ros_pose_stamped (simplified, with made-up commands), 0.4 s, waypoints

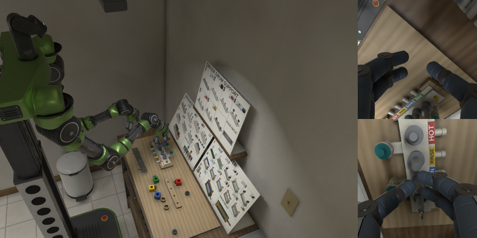R 585 67 107, 0 0 -100, -100 0 0, 3, tips 0 -11 145, 12 8 146, -12 11 146. L 459 238 124, 0 0 -100, 82 57 0, 23, tips 0 21 145, 12 -19 147, -12 -20 146. Base. Camera 172 -1090 1353, 31 70 -65, 92 -38 4
right_pose: {position: {x: 0.5854, y: 0.0669, z: 0.1068}, orientation: {x: 0.706, y: -0.709, z: 0.000, w: 0.002}}
right_gripper: {position: 0.0033}
right_thumb: {thumb_x: 0.0000, thumb_y: -0.0108, thumb_z: 0.1452}
right_index: {index_x: 0.0115, index_y: 0.0084, index_z: 0.1463}
right_middle: {middle_x: -0.0115, middle_y: 0.0107, middle_z: 0.1464}
left_pose: {position: {x: 0.4590, y: 0.2383, z: 0.1244}, orientation: {x: 0.466, y: 0.885, z: -0.001, w: 0.001}}
left_gripper: {position: 0.0229}
left_thumb: {thumb_x: 0.0000, thumb_y: 0.0206, thumb_z: 0.1451}
left_index: {index_x: 0.0115, index_y: -0.0192, index_z: 0.1467}
left_middle: {middle_x: -0.0115, middle_y: -0.0195, middle_z: 0.1465}
base: {forward: 0.0000, left: 0.0000, turn_left: 0.000}

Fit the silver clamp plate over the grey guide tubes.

right_pose: {position: {x: 0.5859, y: 0.0667, z: 0.0971}, orientation: {x: 0.705, y: -0.709, z: 0.001, w: 0.000}}
right_gripper: {position: 0.0000}
right_thumb: {thumb_x: 0.0000, thumb_y: -0.0056, thumb_z: 0.1452}
right_index: {index_x: 0.0115, index_y: 0.0062, index_z: 0.1474}
right_middle: {middle_x: -0.0115, middle_y: 0.0065, middle_z: 0.1464}
left_pose: {position: {x: 0.4586, y: 0.2382, z: 0.1245}, orientation: {x: 0.466, y: 0.885, z: -0.001, w: 0.001}}
left_gripper: {position: 0.0231}
left_thumb: {thumb_x: 0.0000, thumb_y: 0.0202, thumb_z: 0.1450}
left_index: {index_x: 0.0115, index_y: -0.0192, index_z: 0.1468}
left_middle: {middle_x: -0.0115, middle_y: -0.0196, middle_z: 0.1464}
base: {forward: 0.0001, left: 0.0001, turn_left: 0.000}
